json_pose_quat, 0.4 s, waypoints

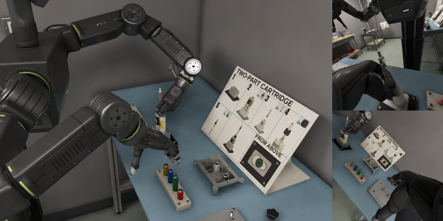R 371 -343 284, 0 0 -100, 91 42 0, 81, tips 13 -10 103, 18 89 104, 3 90 105, -11 90 102, -24 88 86. L 444 154 137, -39 22 -89, 50 86 0, 21, tips 13 -22 104, 20 -55 105, 5 -56 105, -8 -36 47, -18 -35 43. Camera 329 -943 772, 11 86 -50, 99 -12 0
{"right": {"position": [0.371, -0.343, 0.284], "rotation": [0.001, 0.537, 0.843, 0.000], "gripper": 0.081, "thumb": [0.013, -0.010, 0.103], "index": [0.018, 0.089, 0.104], "middle": [0.003, 0.090, 0.105], "ring": [-0.011, 0.090, 0.102], "little": [-0.024, 0.088, 0.086]}, "left": {"position": [0.444, 0.154, 0.137], "rotation": [0.223, -0.254, -0.939, -0.059], "gripper": 0.021, "thumb": [0.013, -0.022, 0.104], "index": [0.020, -0.055, 0.105], "middle": [0.005, -0.056, 0.105], "ring": [-0.008, -0.036, 0.047], "little": [-0.018, -0.035, 0.043]}}

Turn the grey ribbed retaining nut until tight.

{"right": {"position": [0.371, -0.344, 0.283]}, "left": {"position": [0.443, 0.153, 0.136], "rotation": [0.226, -0.254, -0.938, -0.061], "gripper": 0.027, "thumb": [0.013, -0.018, 0.104], "index": [0.020, -0.058, 0.106], "middle": [0.005, -0.060, 0.105], "ring": [-0.008, -0.035, 0.047], "little": [-0.018, -0.034, 0.043]}}
